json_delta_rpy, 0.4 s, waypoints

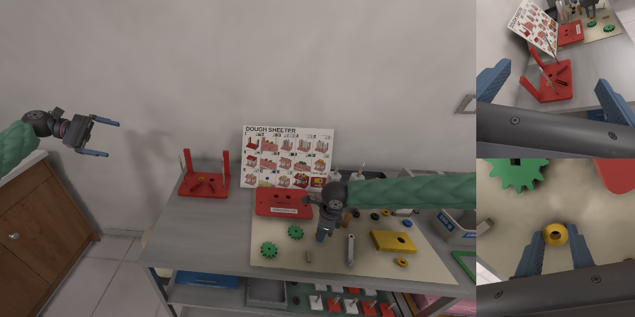R 527 -410 891, 0 0 -100, 81 -59 0, 31. L 852 300 1200, -11 -94 -31, -79 28 -55, 110. Base. Camera 149 -18 1566, 79 -16 -59, -20 -98 0

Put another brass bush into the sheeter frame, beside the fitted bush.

{"right": {"position": {"x": 6.5, "y": 7.5, "z": 37.3}, "grip": 0.00}, "left": {"position": {"x": 0.3, "y": -0.2, "z": -0.1}}}
